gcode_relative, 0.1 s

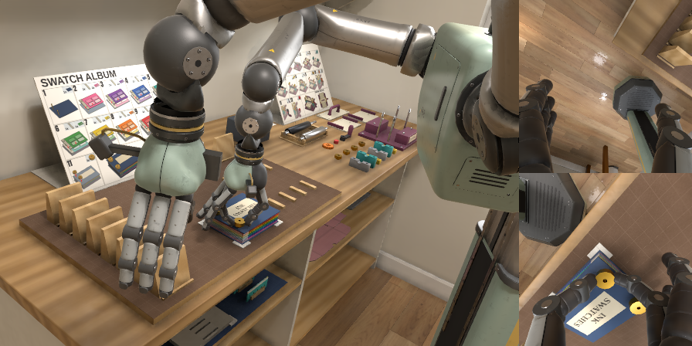R 461 -12 69, 0 0 -100, 93 36 0, 18, tips 0 -19 144, 23 77 145, 0 17 146, -23 84 143. L 494 404 269, 0 0 -100, 0 -100 0, 126, tips 0 76 145, 23 -74 147, 0 -74 147, -23 -74 147. Base. Camera 355 875 610, 8 -90 -43, -98 -16 14

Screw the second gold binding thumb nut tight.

T1 G91 G1 X0.0 Y0.0 Z0.0 A0.0 B0.0 C0.0 S4.9
T1 M100 (thumb) 0.0 -9.0 2.5
T1 M100 (middle) 0.0 13.6 4.6
T1 M100 (ring) 0.0 -2.0 1.5
